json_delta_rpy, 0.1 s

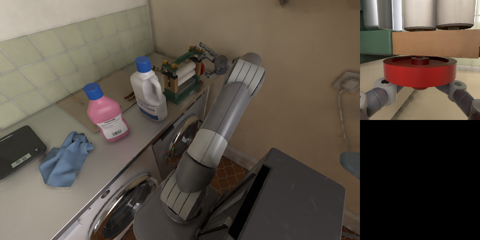R 450 -624 81, 92 19 -33, 34 -4 94, 41, tips 0 -33 176, 30 116 164, 0 31 178, -30 121 160. Base. Head -49 49. Camera -9 98 542, 43 -49 -76, -75 -66 0

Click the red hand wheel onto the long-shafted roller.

{"arm": {"position": {"x": -9.7, "y": -0.1, "z": 3.4}, "ring": {"ring_x": 0.0, "ring_y": 1.4, "ring_z": -1.2}}}
